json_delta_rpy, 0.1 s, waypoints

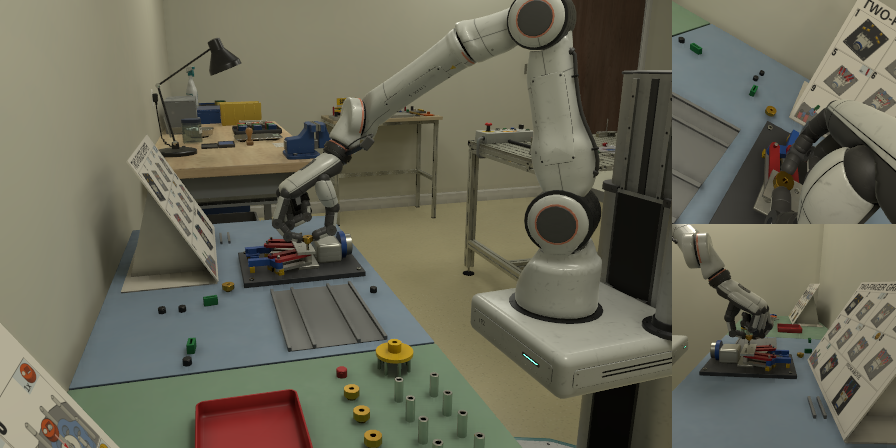R 484 -275 887, 1 16 -99, 100 -8 0, 7, tips 25 46 154, 26 86 156, 9 64 89, -15 60 80, -31 60 72. Base. Camera 765 870 1264, -28 -92 -28, -96 29 -2

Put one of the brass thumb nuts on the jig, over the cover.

{"arm": {"position": {"x": -0.1, "y": 0.9, "z": 0.3}, "grip": 0.00, "thumb": {"thumb_x": 1.7, "thumb_y": 11.7, "thumb_z": -4.5}, "index": {"index_x": 1.9, "index_y": -11.8, "index_z": -5.3}, "middle": {"middle_x": 0.0, "middle_y": 0.0, "middle_z": -0.1}, "ring": {"ring_x": -0.3, "ring_y": 0.5, "ring_z": -0.2}, "little": {"little_x": 0.6, "little_y": -0.1, "little_z": -0.1}}, "base": {"forward": -0.2, "left": 1.0, "turn_left": 0.0}}
